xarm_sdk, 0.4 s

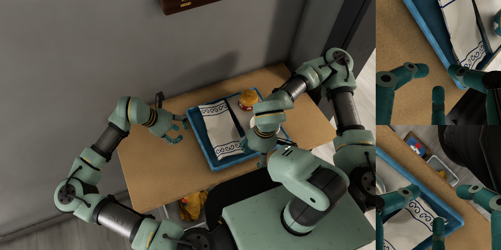R 293 -83 114, 0 -1 -100, -25 97 -1, 54, tips 0 -35 147, 30 18 147, -30 18 147. L 474 123 115, -1 -57 -82, 0 -82 57, 29, tips 0 23 146, 20 -11 147, -19 -11 146. Base. Camera -74 246 1006, 53 -15 -84, -35 -94 -5
right.set_servo_cartesian([292.6, -83.2, 114.1, -179.5, -0.2, -165.3])
right.set_gripper_position(323)
right.move_thumb(0.0, -35.4, 146.7)
right.move_index(30.2, 17.5, 146.6)
right.move_middle(-30.1, 17.5, 146.7)
left.set_servo_cartesian([474.2, 122.9, 114.7, 145.0, 0.3, -0.1])
left.set_gripper_position(176)
left.move_thumb(0.0, 22.9, 146.3)
left.move_index(20.2, -11.2, 146.7)
left.move_middle(-19.1, -11.2, 146.3)
base.move(0.0, 0.0, 0.0)

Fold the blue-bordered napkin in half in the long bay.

right.set_servo_cartesian([279.0, -83.3, 114.9, -179.8, -0.6, -170.3])
right.set_gripper_position(704)
right.move_thumb(0.0, -67.0, 146.8)
right.move_index(58.1, 33.0, 146.7)
right.move_middle(-58.0, 33.8, 146.8)
left.set_servo_cartesian([474.2, 123.0, 114.6, 145.0, 0.3, -0.1])
left.set_gripper_position(179)
left.move_thumb(0.0, 22.6, 146.0)
left.move_index(20.5, -11.4, 146.0)
left.move_middle(-19.9, -11.2, 146.0)
